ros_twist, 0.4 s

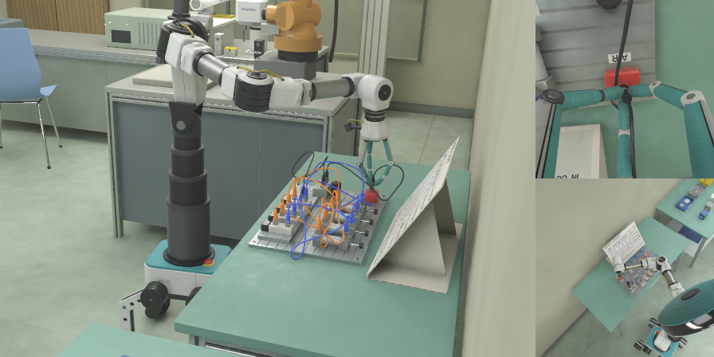R 667 -243 73, 5 6 -100, 67 74 8, 6, tips 0 -8 198, 9 6 199, -8 4 199. Base. Camera 684 -2141 787, -17 92 -36, 98 19 3

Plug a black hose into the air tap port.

twist: {linear: {x: -0.002, y: -0.001, z: -0.019}, angular: {x: 0.06, y: -0.05, z: 0.00}}
gripper: {position: 0.019}
thumb: {thumb_x: 0.000, thumb_y: 0.003, thumb_z: 0.000}
index: {index_x: -0.002, index_y: -0.001, index_z: -0.001}
middle: {middle_x: 0.003, middle_y: 0.000, middle_z: -0.001}
cmd_vel: {linear: {x: 0.000, y: 0.000}, angular: {z: 0.000}}
